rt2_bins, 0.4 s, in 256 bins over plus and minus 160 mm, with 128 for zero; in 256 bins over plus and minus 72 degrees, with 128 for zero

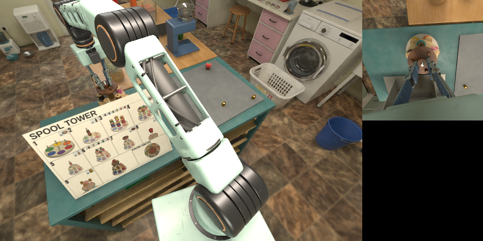R 631 265 195, 0 0 -100, 41 -91 0, 26. Base. Head -18 54. Camera -11 113 696, 56 -18 -81, -30 -95 0

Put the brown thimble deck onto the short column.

0 128 128 131 128 128 128 180 128 128 128 128 128
